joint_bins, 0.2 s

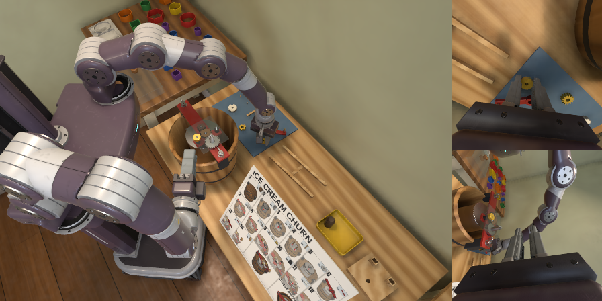R joints 13 27 48 101 -105 -91 93, 330 -28 387, -4 100 0, 0 0 100, 17. L joints 8 78 22 51 0 30 60, 525 254 40, -1 0 -100, -93 37 1, 24. Torso joints 827. Base. Camera 508 -413 1078, -11 51 -86, 99 8 -8

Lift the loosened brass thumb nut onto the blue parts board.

128 128 128 128 128 128 128 46 128 138 125 121 128 129 128 1 128 128 128 128
